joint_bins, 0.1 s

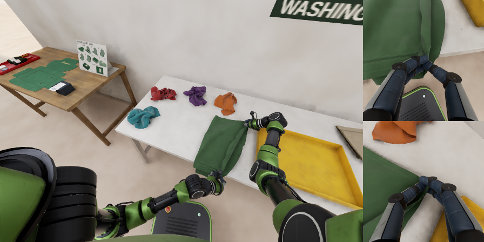R joints 25 33 63 40 -94 27, 734 -398 49, 67 1 -74, 36 -88 31, 0, tips 0 -3 145, 12 0 146, -12 8 147. L joints -61 -14 116 20 -47 98, 329 -171 37, 63 -35 -70, -48 -88 0, 0, tips 0 7 145, 12 1 146, -12 -5 146. Torso joints 571. Base. Head 8 52. Camera 108 9 790, 61 9 -79, 14 -99 0

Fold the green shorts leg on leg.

128 128 128 128 128 128 0 128 128 128 128 128 128 128 128 128 128 128 128 128 128 128 0 128 128 128 128 128 128 128 128 128 128 128 128 128 128 128
